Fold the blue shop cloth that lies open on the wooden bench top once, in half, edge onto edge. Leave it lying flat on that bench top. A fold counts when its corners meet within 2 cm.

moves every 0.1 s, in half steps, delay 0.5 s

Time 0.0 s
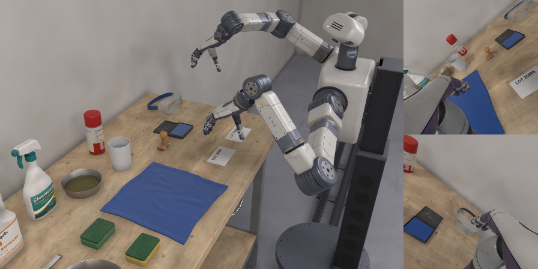C532 R506678675500600500409500541096t515488623i521606624m504606625r487607622l472604602e589646721 L522694565500600500591500458096t515512623i521394624m504394625r487393622l472396602e587700511

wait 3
R500502500e499494504 L500502500e507496498
Re498488506 Le511492499
Re496484507 Le514488499
Re496484507 Le515488497
Re495482509 Le517486499
Re495480509 Le520484498
Re495476509 Le521480500
Re495476509 Le524478499
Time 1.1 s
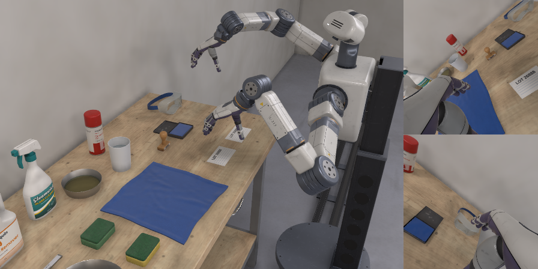C532 R506679675500600500409500541096t515488623i521606624m504606625r487607622l472604602e588644722 L522694565500600500591500458096t515512623i521394624m504394625r487393622l472396602e589699511

Re495476509 Le524476499
Re495476509 Le523476501
Re495476509 Le523476501
Re495476506 Le523474501
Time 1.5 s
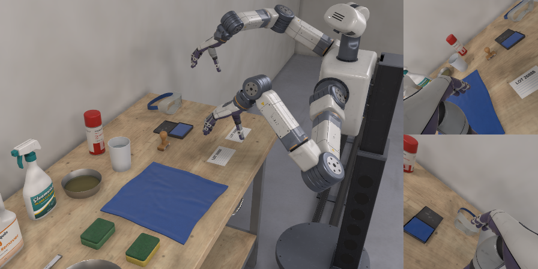C532 R506679675500600500409500541096t515488623i521606624m504606625r487607622l472604602e588640724 L522694565500600500591500458096t515512623i521394624m504394625r487393622l472396602e592695510

Re495476506 Le523474501
Re495476506 Le521474502
Re495476506 Le521472502
Re496478505 L500500500e520472501
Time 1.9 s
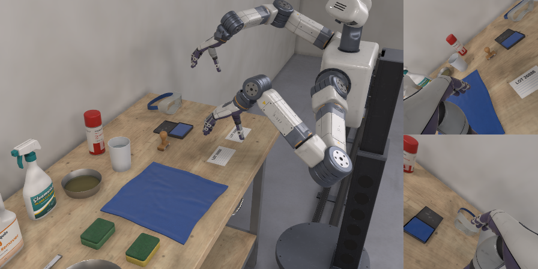C532 R506679675500600500409500541096t515488623i521606624m504606625r487607622l472604602e586635725 L522694565500600500591500458096t515512623i521394624m504394625r487393622l472396602e597690510

Re496482502 Le516476500
Re496486502 Le512482502
R500498500e497488503 L500498500e510484501
Re499490502 Le507486501
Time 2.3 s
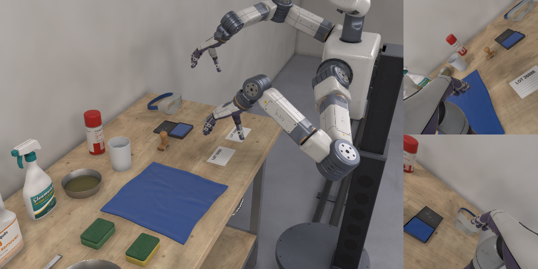C532 R506679675500600500409500542096t515488623i521606624m504606625r487607622l472604602e585629727 L522694565500600500591500458096t515512623i521394624m504394625r487393622l472396602e602684511

hold
hold
hold
hold
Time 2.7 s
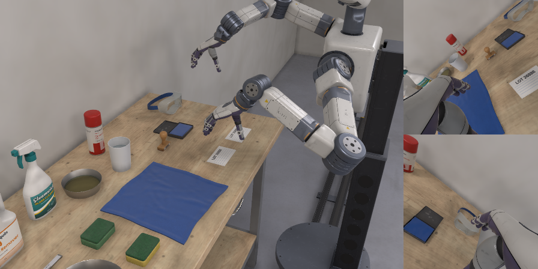C532 R506679675500600500409500542096t515488623i521606624m504606625r487607622l472604602e585626727 L522694565500600500591500458096t515512623i521394624m504394625r487393622l472396602e605679511

B500501501
R500498500 B500508505
B500519511
B500532518
B501543525
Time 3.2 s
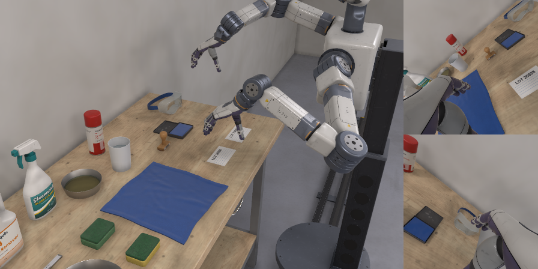C532 R506679675500600500409500542096t515488623i521606624m504606625r487607622l472604602e585626727 L522694565500600500591500458096t515512623i521394624m504394625r487393622l472396602e605679511

B502552530
B503558534
B505562536
B507565538
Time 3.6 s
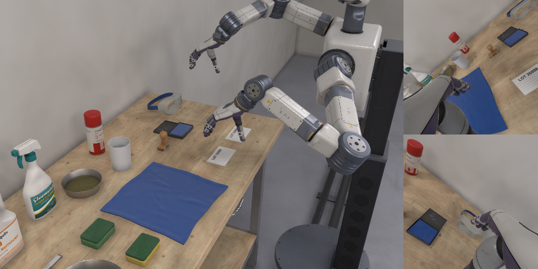C532 R502678665500600499408500539096t515488623i521606624m504606625r487607622l472604602e579626719 L521693555500600499592500461096t515512623i521394624m504394625r487393622l472396602e606679503

B508563537
B510560536
B511554532
B510547528
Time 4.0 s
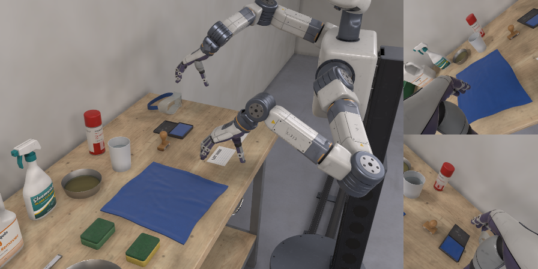C532 R489678626500600500404500529096t515488623i521606624m504606625r487607622l472604602e560626688 L519694519500600500596500471096t515512623i521394624m504394625r487393622l472396602e608679477

B509537523
B507527517
B504515509
hold
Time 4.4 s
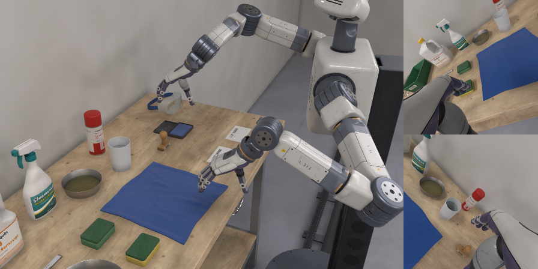C532 R476679585500600500402500519096t515488623i521606624m504606625r487607622l472604602e540626655 L517694482500600500598500481096t515512623i521394624m504394625r487393622l472396602e611679450

hold
B500500500
Le495514503
Le487534510
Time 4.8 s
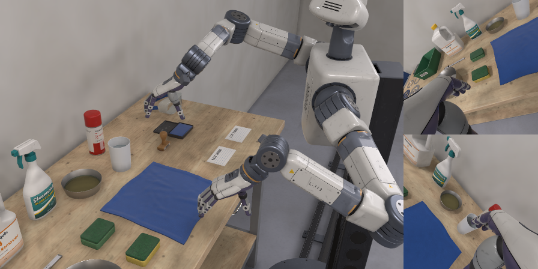C532 R470679565500600501401500514096t515488623i521606624m504606625r487607622l472604602e531625639 L517694464500600500599500486096t515512623i521394624m504394625r487393622l472396602e613679438

Le480544514
Le479546516
Le476546516
Le473546519
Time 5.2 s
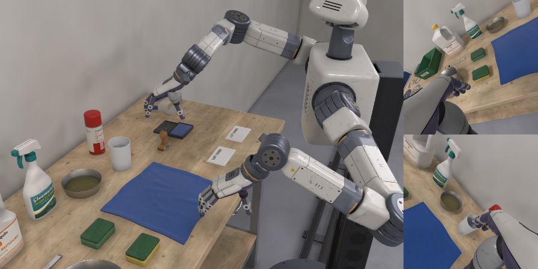C532 R471678567500600500401500514096t515488623i521606624m504606625r487607622l472604602e531626639 L518694466500600499599500486096t515512623i521394624m504394625r487393622l472396602e613680438

Le472544521
Le471544522
Le467546524
R497504503500502500500t500510501i500490501m500489500r500489500l500492504 L489500507t500490501i500510501m500511500r500511500l500508504e463530516
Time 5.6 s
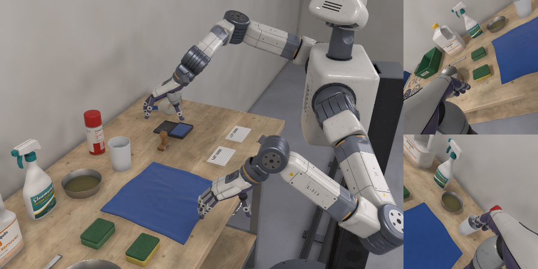C532 R471679566500600500401500513096t515488623i521606624m504606625r487607622l472604602e531626639 L518694465500600500599500486096t515512623i521394624m504394625r487393622l472396602e608689441

R495514512500504500500t500512501i500488501m500488500r500488500l500491505 L468498523500504500500t500489501i500512501m500512500r500512500l500509505e463498497
R492528519500506500500t500513501i500487500m500488500r500489500 L444496539500508500500t500487501i500513500m500512500r500512500e454468480
R488538524500510500500t500512500i500489500m500488500r500488500l501493503 L421494553500510500500t500488500i500511500m500512500r500512500l501507503
R484544525500512500500t500512500i500488500m500488500r500488500l501491503 L409496561500510500500t500488500i500512500m500512500r500512500l501509503e426438469
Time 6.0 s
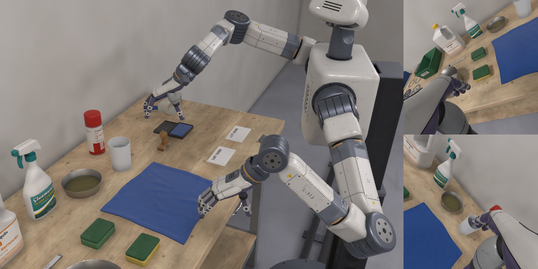C532 R471679566500600500401500513096t515488623i521606624m504606625r487607622l472604602e531626639 L518694465500600500599500486096t515512623i521394624m504394625r487393622l472396602e602699446

R482546527500512500500t500512500i500488500m500488500r500488500l500490502 L406498565500510500500t500488500i500512500m500512500r500512500l500510502e419432476
R485542527500510500500t500511500i500488500m500488500r500488500l500487501 L411498561502510501500t500489500i500512500m500512500r500512500l500513501e423432482
R488538527500508500500t500510500i500489500m500488500r500488500l500489500 L419498555500510503500t500490500i500511500m500512500r500512500l500511500e430448493
R491536523500508500500t500509500i500495500m500495500r500495500l500490500 L426502550500508503500t500491500i500505500m500505500r500505500l500510500e425490518
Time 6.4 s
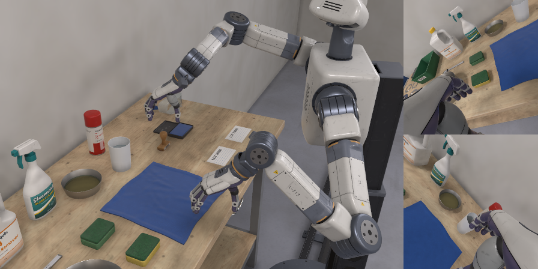C532 R469683569500600500402500518072t515503625i521590625m504591625r488592622l472595607e530628640 L507693472500600500598500482073t515497625i521410625m504409625r488409622l472405607e591694443

R489538522500510500500t500502500i500497500m500496500r500496500l500496500 L421506553503508503500t500498500i500503500m500504500r500504500l500504500e410528544
R486544522500510500500t500503500m500498500l500497500 L411510561502510501500t500497500l500503500e400542562
R484546525500510500500t500504499i500496499m500497499 L406514565502510501500t500496499i500504499m500503499
R485546527499510502500t500502500i500499500m500499500 L406518565500510503500t500498500i500501500m500501500
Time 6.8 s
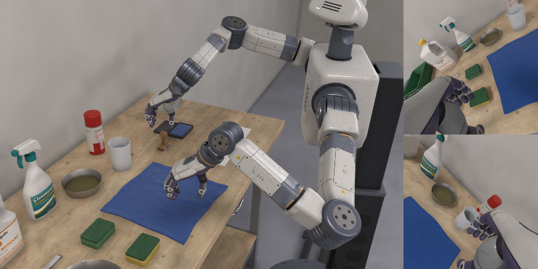C532 R466693575500600500403500525043t515517625i521574625m504575625r488576622l473579610e530632642 L489693485501600499597499475043t515483625i521426625m504425625r488424622l473421610e575680439

R488544527499508502500 L411524561499510502500
R489544525500508500500 L414530561499510502500
R488546524500510500500 L414538558500510503500
R488548524500510500500 L415546557500508503500
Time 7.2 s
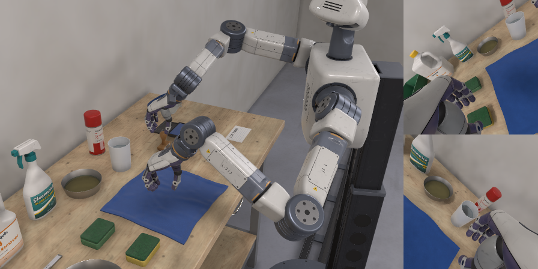C532 R463701580500600500405500532034t515522624i521571625m504571625r488572622l472574610e529637643 L471695497501600500595499468034t515478624i521429625m504429625r488428622l472426610e555686451

R488548524500508500500 L419556552500508503500
R488546524500508500500 L423564550502508501500
R489548522500506500500 L429572547502506501500
R489548522499506502500 L433576545500506503500
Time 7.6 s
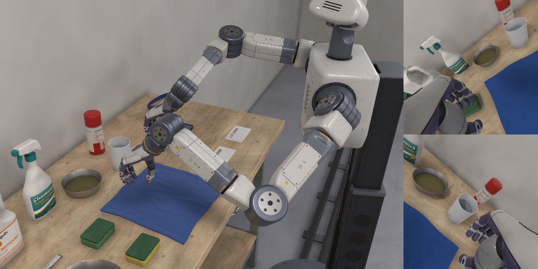C532 R461711585500600500408500539033t515523625i521571625m504571625r488572622l472573610e528642644 L452701510501600500592499461034t515478625i521429625m504429625r488428622l472427610e539689466

R490544521499506502500 L441574539499506502500
R490538518500506500500 L447568534499504502500
R491530514502504501500 L460556526500502503500
R495522509502504501500 L472542518502502501500
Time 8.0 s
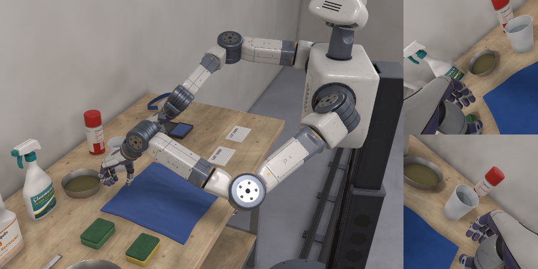C532 R458721590500600500410501544033t515523625i521571625m504571625r488572622l472573610e528648644 L436714521501600500590499456034t515478625i521429625m504429625r488428622l472427610e529690482

R499512504 L485526508
hold
L498502499
hold
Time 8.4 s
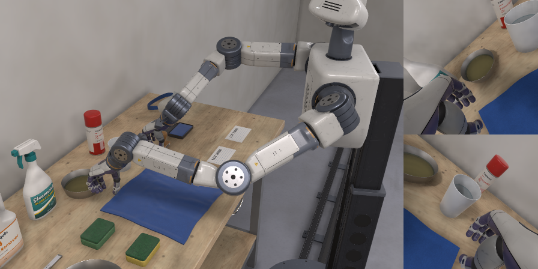C532 R456730594500600500412500547033t515523625i521571625m504571625r488572622l472573610e528653644 L425728529500600499588499452034t515478625i521429625m504429625r488428622l472427610e523688495

hold
L500502500
R500512497 L503514497
R500528494 L502528494
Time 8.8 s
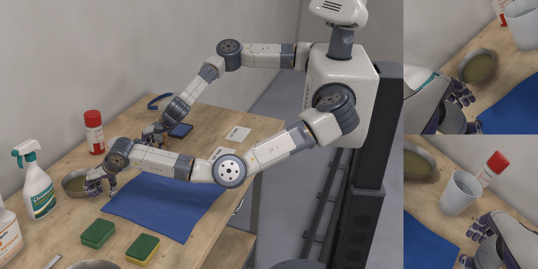C532 R456731595500600500412500548033t515523625i521571625m504571625r488572622l472573610e528654644 L423731530500600500588499452034t515478625i521429625m504429625r488428622l472427610e522687498

R501538493 L502540494502500501500
R501540490 L501542496
R501534493 L503536497
R501528496498500499500 L503528497
R500520500 L501522498
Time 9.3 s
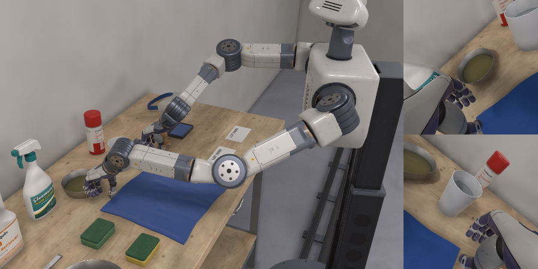C532 R456733594500600500412500548033t515523625i521571625m504571625r488572622l472573610e528656643 L423733530500600500588500452034t515478625i521429625m504429625r488428622l472427610e522688498

R500516500 L500516500
R500512500 L499512502
R500510500 L500512500
hold
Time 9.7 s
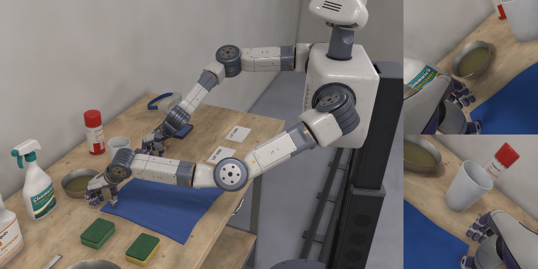C532 R456741593500600500412500548033t515523625i521571625m504571625r488572622l472573610e528660640 L423741529500600500588500452034t515478625i521429625m504429625r488428622l472427610e523691499

hold
R497510500t500502500i500496500m500496500r500496500l500497500 Lt501496500i500504500m500504500r500504500l500503500
R500510500t500504500i500495500m500495500r500495500l500496500 L501512498t501495500i500505500m500505500r500505500l500504500
R501508498i500495500m500495500r500494500l500496500 Li500505500m500505500r500505500l500504500
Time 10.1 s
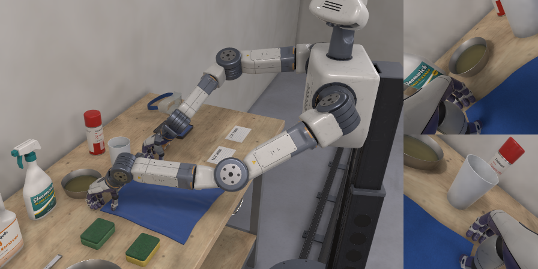C532 R456743593500600499412501548033t515523624i521571625m504571625r488572622l472573610e528662639 L423743529499600500588501452034t515478624i521429625m504429625r488428622l472427610e523691500

R501508498t500504500i500495500m500495500r500494500l500495500 L503510497t501495500i500505500m500505500r500505500l500505500
R501508498t500504500i500495500m500495500r500494500l500495500 L504510498t500495500i500505500m500505500r500505500l500505500
R504508498i500495500m500495500r500494500l500494500 L504512498t500495500i500505500m500505500r500505500l500506500
R504508498t501504500i500494500m500495500r500494500l500494500 L505512497t501495500i500506500m500505500r500505500l500506500
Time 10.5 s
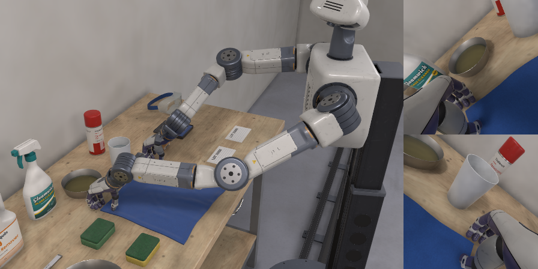C532 R456743592500600499412501548028t515525624i521568625m504568625r488569622l472571610e528662639 L423743529499600500588501452030t514477625i521432625m504432625r488432622l472429610e523691500

R503508500i500494500m500495500r500494500l500494500 L504512495t501494500i500506500m500505500r500505500l500506500
R503508500t500503501i500494500m500494500r500494500l500494500 L504510495t501494500i500506500m500506500r500505500l500506500
R501508498t500503501i500494500m500494500r500494500l500494500 L503510497t501494500i500506500m500506500r500506500l500506500
R503508497t500503500i500493499m500494499r500494500l500494500 L504512495t501494500i500507500m500506500r500506500l500506500
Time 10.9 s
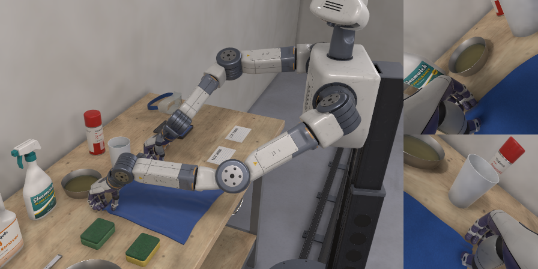C532 R457743592500600499412501548017t515529624i521562626m504562626r488561622l472565610e528661640 L424743528499600500588501452020t514473625i521438626m504438626r488438622l472435610e524692499

R505510497t500506500i500493499m500494500r500494500l501494500 L504512495t501493500i500507499m500506500r500506500l501506500
R505510497t500506500i500493499m500494500r500495499l501494499 L504512495t501493499i500507498m500506499r500506500l501506499
Ri500494498m500494499 L503512497t501493498m500503498r500505500
R503510497t500505498m500496498 L503512497t503478492i498514495m500508496
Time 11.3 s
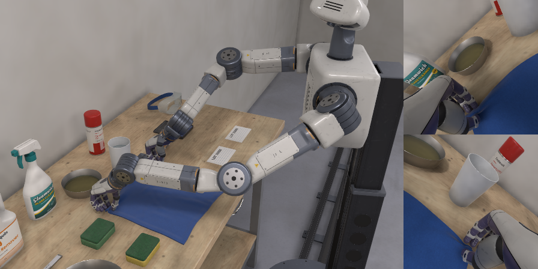C532 R458743591500600499412500548007t515533625i521555626m504555626r488554622l472557610e528661640 L426743528499600500588501452008t514467625i521445626m504445626r488444622l472443610e525693497

Rt501520493i498486495m501492496l500499500 L503512497t505466484i497521491m501511494l500501500
Rt503533485i497479491m501488494 L503512497t506461479i497524488m501513493
R501508498t505539479i497476488m501487492
Ri497476488m502487493
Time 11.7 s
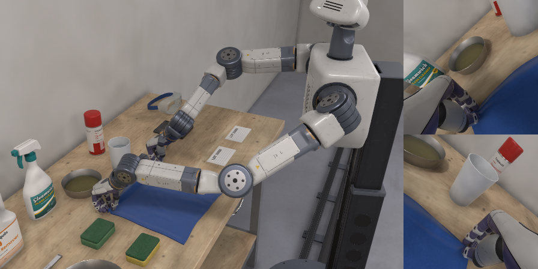C532 R459743591500600499412500548000t516537625i522553626m504552627r487547621l473550609e528661640 L426743527499600500588501452002t514464625i522448626m504448627r487451622l473450609e526694496

Lt506462480
hold
hold
R505486494505500504500 L507488498503500505500
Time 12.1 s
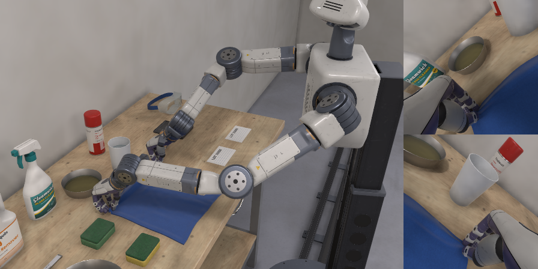C532 R459743591500600499412500548000t516538625i521551626m504550626r487547621l473549609e528661640 L427743527499600500588501452000t514462624i522449626m501450625r487453622l473451609e526694496

R510462488509500511500 L515464494507500514500
R521434478511500518500 L527436489510500522500
R535418474512500520500 L541420482515500526500
R550422472510498519500 L555422473515500526500
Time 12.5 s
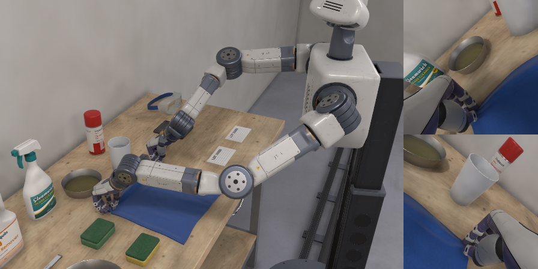C532 R459743591500600499412500548000t515539624i522552626m502547625r487547621l473549609e528661640 L427743527499600501588501452000t514461624i522448626m501450625r487453622l473451609e526694496

R558434468510500516500 L561434468513500524500
R558452468510500513500 L558450468512502520500
R550466472507500511500 L550464472510502513500
R530482483503500505500 L530482483506500508500
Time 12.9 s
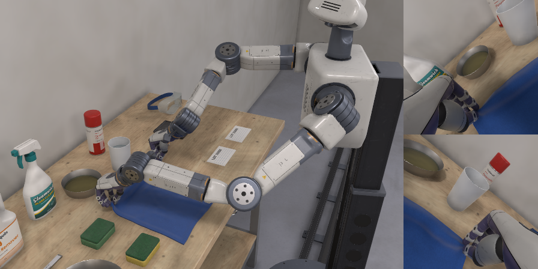C532 R463731587489599506413487548000t515539624i522552626m502547625r487547621l473549609e527653640 L431731526485599507586517453000t514461624i522448626m501450625r487453622l473451609e535700484

L510494495
hold
hold
hold
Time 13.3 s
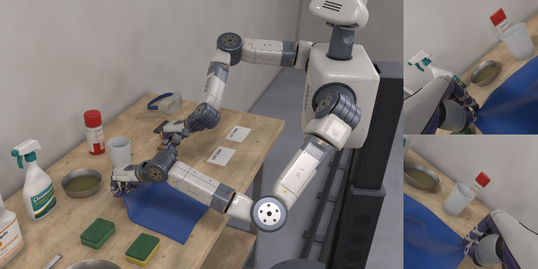C532 R474719581478597512415475546000t515540624i522552626m502547625r487547621l473549609e527645637 L443720519471594515582533454000t515461624i522448626m501450625r487453622l473451609e549704470

hold
R503500497 L503500497
hold
hold
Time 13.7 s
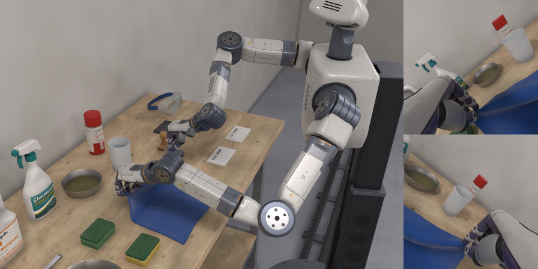C532 R476719580478597513415474546000t515540624i522552626m502547625r487547621l473549609e527645636 L444719519469594517582535455000t515461624i522448626m501450625r487453622l473451609e551704468

hold
R527488486503500505500 L526488485503500505500
R556476471505500510500e499492476 L556478471507500511500
R582480456505500512500e497524469 L582482456508500515500
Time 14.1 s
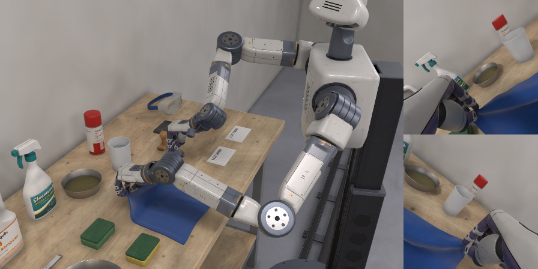C532 R476719580478597513415474546000t515540624i522552626m502547625r487547621l473549609e527645636 L444719518469594517582535455000t515461624i522448626m501450625r487453622l473451609e551704468

R592496450507500511500e496566468 L592498450508500515500e608492434
R591524451505500510500e500600463 L591522451508500512500
R582546456504502508500e508610457 L582544456506500508500
R571564463e510580451 L571564463503500505500
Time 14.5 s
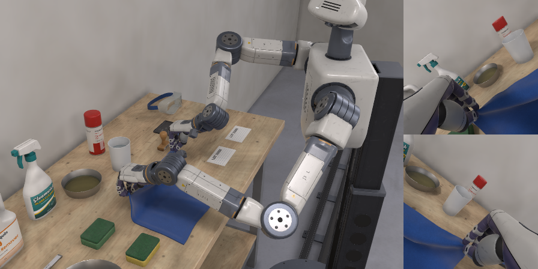C532 R481717578474596514416471546000t515540624i522552626m502547625r487547621l473549609e527644634 L449717516466592518581539455000t515460624i522448626m501450625r487453622l473451609e557705463

R561568468502500501500e510542445 L558566465
R549562476e509524452 L547562469
R542554481e510522461 L538554474
R532540487e509518468 L527540481
